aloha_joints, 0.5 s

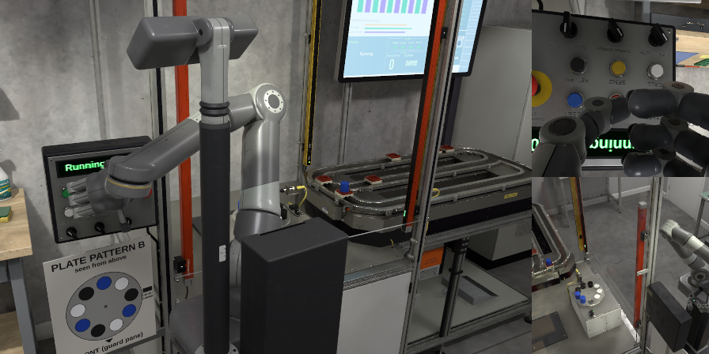R joints 43 40 133 139 -125 118 -16, 391 241 1317, 87 1 -50, 0 100 0, 0, tips 0 -1 175, 30 14 133, 0 17 134, -30 14 133. Torso joints 839. Base. Camera -785 534 1833, 78 -52 -36, -54 -84 3
[0.746, 0.703, 2.322, 2.433, -2.189, 2.052, -0.280, 0.00, 0.000, -0.001, 0.175, 0.030, 0.014, 0.133, 0.000, 0.017, 0.134, -0.030, 0.014, 0.133, 0.839, 0.000, 0.000, 0.000]

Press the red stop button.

[0.774, 0.743, 2.197, 2.396, -2.252, 1.932, -0.293, 0.00, 0.000, -0.002, 0.175, 0.030, 0.015, 0.133, 0.000, 0.016, 0.133, -0.030, 0.015, 0.133, 0.839, 0.000, 0.000, 0.000]
